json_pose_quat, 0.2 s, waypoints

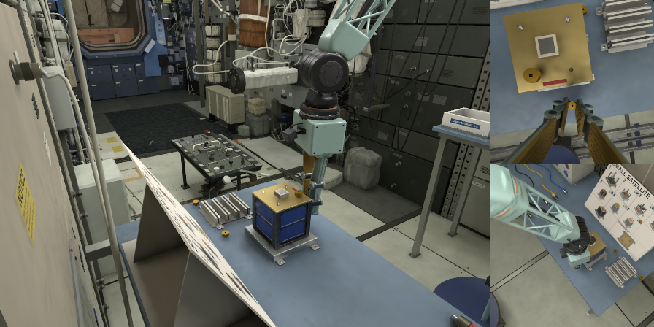R 761 -289 880, 1 -1 -100, -30 -95 0, 16. Camera 1262 250 1327, -45 -79 -42, -87 50 -1
{"arm": {"position": [0.761, -0.289, 0.880], "rotation": [0.002, 0.989, -0.150, 0.006], "gripper": 0.016}}

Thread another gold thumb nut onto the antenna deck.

{"arm": {"position": [0.769, -0.294, 0.960], "rotation": [-0.003, 0.992, 0.126, 0.001], "gripper": 0.010}}
